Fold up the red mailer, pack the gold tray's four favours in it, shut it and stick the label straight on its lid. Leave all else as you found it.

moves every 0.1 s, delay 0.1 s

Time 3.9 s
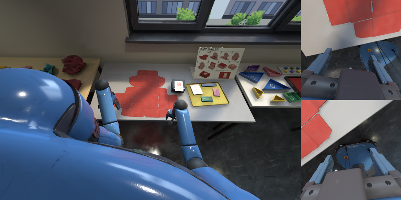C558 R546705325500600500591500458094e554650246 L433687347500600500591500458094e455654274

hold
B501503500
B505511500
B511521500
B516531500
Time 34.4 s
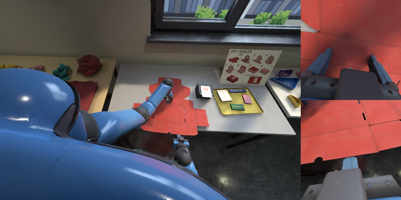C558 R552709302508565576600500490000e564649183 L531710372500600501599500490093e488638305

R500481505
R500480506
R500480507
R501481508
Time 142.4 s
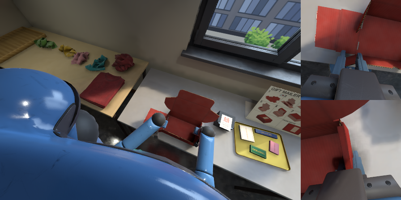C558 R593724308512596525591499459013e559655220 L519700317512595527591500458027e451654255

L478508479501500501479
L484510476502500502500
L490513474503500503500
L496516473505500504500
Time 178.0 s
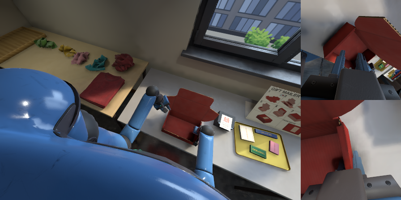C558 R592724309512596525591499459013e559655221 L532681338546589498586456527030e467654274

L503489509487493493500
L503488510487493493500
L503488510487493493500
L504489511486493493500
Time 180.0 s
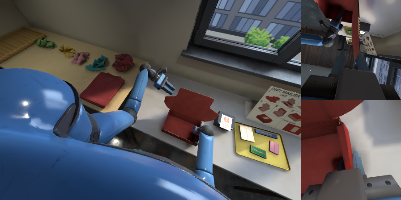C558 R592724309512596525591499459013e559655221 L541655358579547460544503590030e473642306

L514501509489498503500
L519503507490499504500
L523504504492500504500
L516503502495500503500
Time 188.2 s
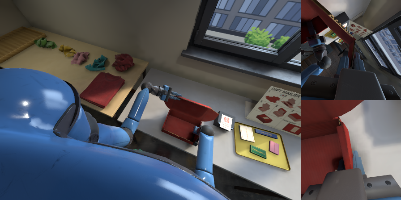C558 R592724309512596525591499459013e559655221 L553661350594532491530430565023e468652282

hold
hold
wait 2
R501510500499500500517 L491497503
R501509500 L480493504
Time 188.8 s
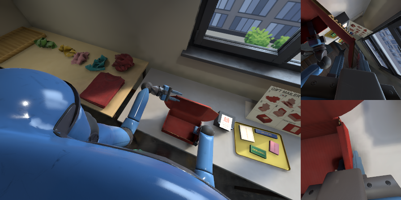C558 R592724309512596525591499459013e559655221 L552661350594532491530430565034e468652282

R500502499 L477493504
R499492498 L480495503
R498483497 L482497500501501500500
R498479496 L484499497502501501500
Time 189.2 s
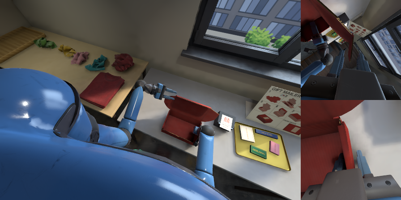C558 R591722308512596524591499459030e558655219 L542658351594532491530430565034e465653280

R497477494 L485500497503501502500
R497476493 L486501498505501503500
R497476494 L487502498508502504500
R498476495500500500520 L488503498509502505500
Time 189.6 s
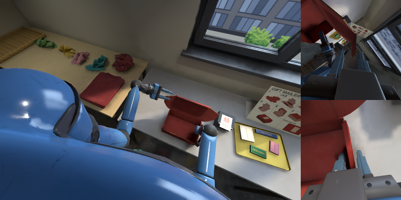C558 R590712306512596525591499459030e557655216 L535658350593536491533427560034e464653279

R498477494 L488503498510503506500
R499478493499500500540 L489503497512504506500
R502479491 L489503496514504507500
R506480489499500501540 L489505495514504508500
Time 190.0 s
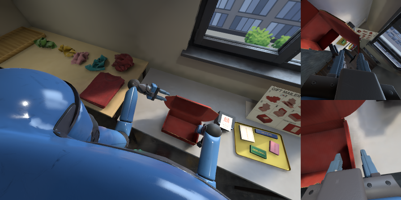C558 R589701303512596524591498459055e556655214 L530660349589545494543421545034e462653277

R510482487499501501531 L490505495515504509500
R513483486498501501500 L490506496515504509500
R515486485497500501500 L489506496514505509500
R516489485497500501500 L489507496514505510500
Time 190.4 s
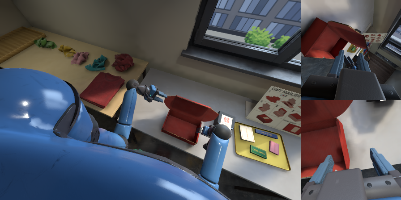C558 R594693297511597522591499458094e556655213 L525662347582557500556420523034e462654273

R516490486498500502500 L489507496513505510500
R515492487498500502500 L489506496512505509500
R510495492 L489506497510505509500
L489507498508505509500
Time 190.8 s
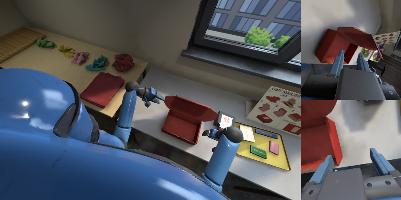C558 R601689291508598519591500459094e556655214 L520665345573568507568427503034e461655269

L488507498508504508500
L487508498508504509500
L487509497507504510500
L488510497507504509500
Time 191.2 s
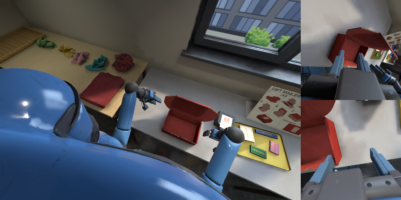C558 R601689291509598519591500459094e556655214 L515668344563577511577437490034e461655266

L489510497508504509500
L489511498508504510500
L489512498507504511500
L489512498506504511500
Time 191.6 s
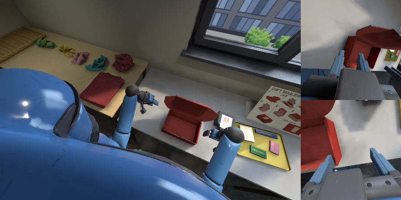C558 R601689291509598519591500459094e556655214 L509673343552584517585451478034e460655263

L490512497506504510500
L490513497507504510500
L490513498507503510500
L490513498506503510500
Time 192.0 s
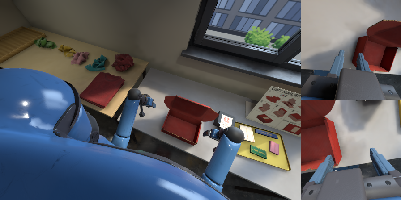C558 R601689291509598519591500459094e556655214 L504680342538589523590470468034e458655257

L490512498506503510500
L491513498506503510500
L492512498505503510500
L492511498504503510500
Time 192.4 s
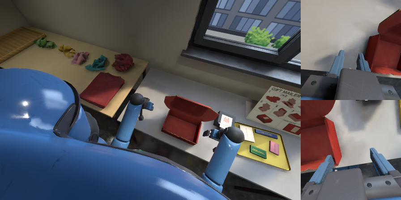C558 R601689291509598519591500459094e556655214 L501685341527592529591485462034e456655254

L493511499505503509500
L493510499504502508500
L496506499502501505500
hold
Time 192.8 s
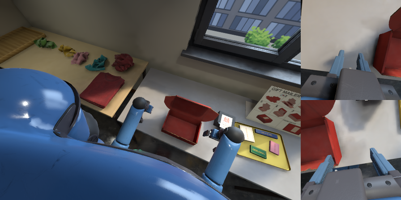C558 R601689291509598519591500459094e556655214 L498689341516593534591499459034e455654251

hold
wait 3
R500499499 L499499499
L499498498
hold
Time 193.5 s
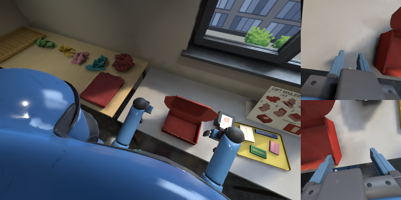C558 R601689290509598519591500459094e556655214 L497689340516593534591500458034e454654251

R499499500 L500500500
hold
R500500500
hold
L499500500 B500499500
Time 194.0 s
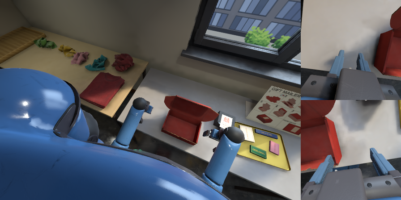C558 R601689290509598519591500459094e556655214 L497689340516593534591500458034e454654251

L498500500 B501498500
L497499500 B501497501
L497499500 B501496501
L496500500 B502496501
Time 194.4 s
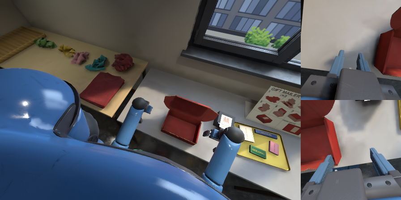C558 R601689290509598519591500459094e556655214 L496689340516593534591500458034e454654250

L496500500 B502495501
L495500501 B502494501
L494500501 B502493501
L493499501 B503492501
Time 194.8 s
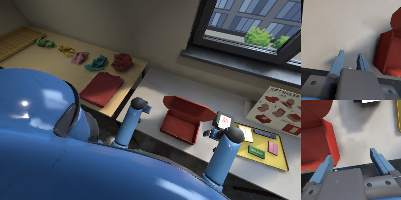C558 R601689290509598519591500459094e556655214 L494689340516593534591500458034e455654249

L492499501 B503491501
L492500501500501501500 B503491501
L492500501 B503491501
L490500501 B504490502
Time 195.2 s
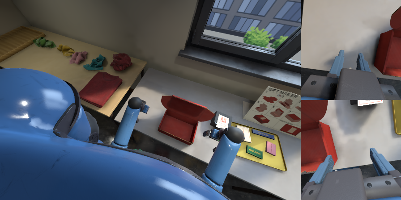C558 R601689290509598519591500459094e556655214 L491689341515593533591500457034e454654249

L489500501 B504489502
L490500501 B504488502
L490500501 B504487502
L489500501500501500500 B505487502
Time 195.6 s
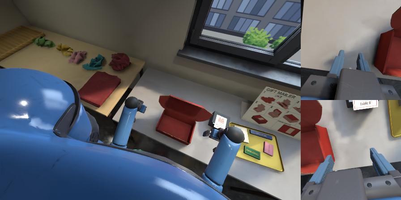C558 R601689290509598519591500459094e556655214 L486689341515593533591500457034e456654247

L488499502 B505487502
L487500502 B505486502
L487500502 B505486502
L487500502 B505486502
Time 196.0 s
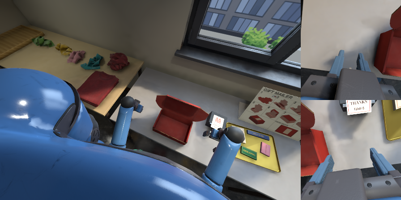C558 R601689290509598519591500459094e556655214 L481689342516593533590500457034e456654247

L487499502 B505485502
L486500502501501500500 B505484503
L486500502 B505484503
L486500502 B505484502
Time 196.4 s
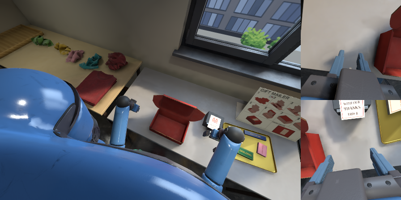C558 R601689290509598519591500459094e555655214 L475689343517593534590500456034e457654246

L486499502 B506484502
L486500502 B506485503
L486500503500501500500 B506485503
L485500503 B505484502
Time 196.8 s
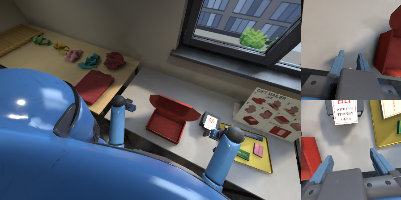C558 R601689290509598519591500459094e556655214 L468689344517593534589500455034e459654247

L485500502 B505483502
L486499501 B506484502
L487499501 B506484503
L486500503500501501500 B505485503
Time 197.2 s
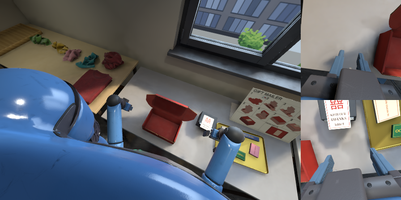C558 R601689291509598519591500459094e555655215 L462689345517593534589500455034e459654248

L486500503 B505485502
L486500502 B506485502
L487500502 B505485503
L488500502 B505486502
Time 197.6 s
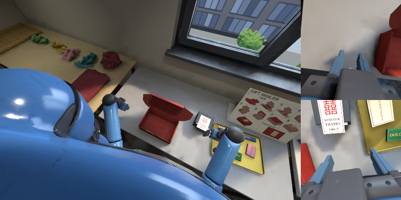C558 R601689290509598519591500459094e556655214 L455689346517593534589500454034e461654251

L488500502 B505486502
L487500502500501500500 B505486502
L488500503 B504487502
L489499502 B504488502
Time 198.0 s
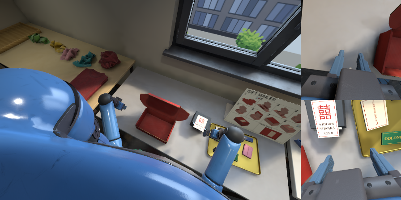C558 R601689290509598519591500459094e555655214 L450689347517593533588500453034e461655253

L489500501 B504488502
L489500501 B504488502
L490499502 B504489502
L492499502500501500500 B504490501
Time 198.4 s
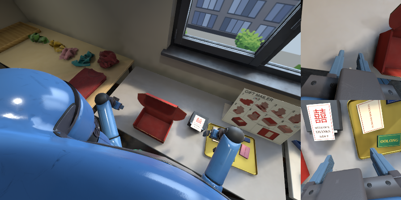C558 R601689291509598519591500459094e556655214 L445689348517593533588500453034e461655256

L492500502 B503491501
L492501502 B503491501
L492500501 B503492501
L493499501 B503493501
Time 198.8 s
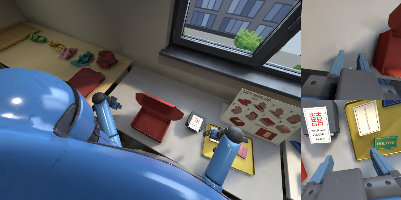C558 R601689290509598519591500459094e556655214 L442689348518593533588500452034e460655257

L495499501 B502494501
L495500501 B502494501
L495500501 B501495501
L496500500 B501496501
